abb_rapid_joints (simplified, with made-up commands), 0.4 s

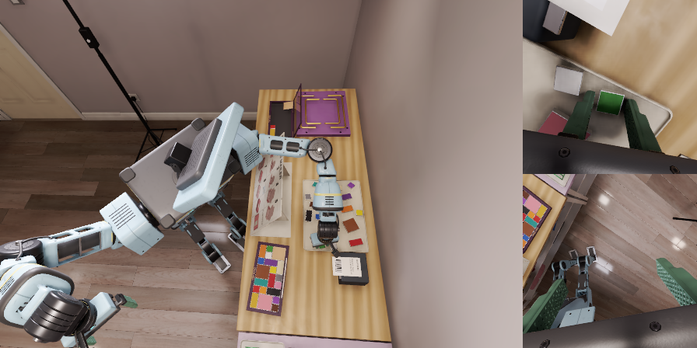R joints 25 134 31 89 138 -111 21, 358 -398 530, 0 0 -100, 0 -100 0, 110. L joints -58 139 56 90 95 -60 14, 539 279 21, 0 0 -100, -54 -84 0, 38. Torso joints 413. Base. Camera 690 -109 1310, -41 30 -86, 69 72 -7
T_ROB_R: MoveAbsJ [25.0,133.9,30.6,89.1,137.5,-111.2,21.5], v10, fine, tool0;
T_ROB_R: g_MoveTo 110.0;
T_ROB_L: MoveAbsJ [-57.6,139.1,56.2,89.8,95.4,-60.4,13.7], v10, fine, tool0;
T_ROB_L: g_MoveTo 37.5;
Set_torso [412.7];
Set_base [0.0,0.0,0.0];

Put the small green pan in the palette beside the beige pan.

T_ROB_L: g_MoveTo 22.3;
Set_base [0.0,0.1,0.0];
